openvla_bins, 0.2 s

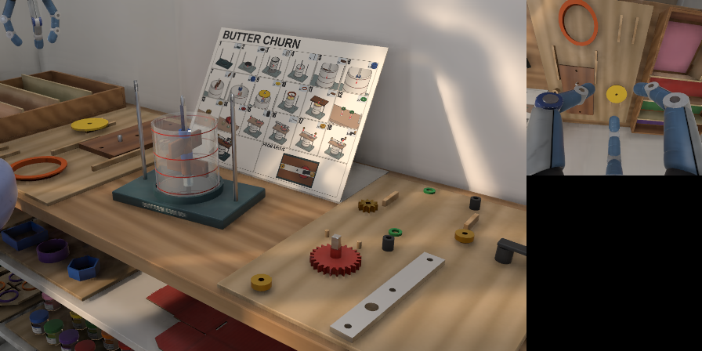R -501 -301 1285, 1 92 39, -46 -34 82, 64, tips 0 -40 147, 35 20 147, -34 20 147. Base. Camera 475, -1 -92 -39

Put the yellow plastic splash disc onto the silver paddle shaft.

132 135 139 128 130 129 125 128 126 128 130 129 128 126 129 128 128 128 128
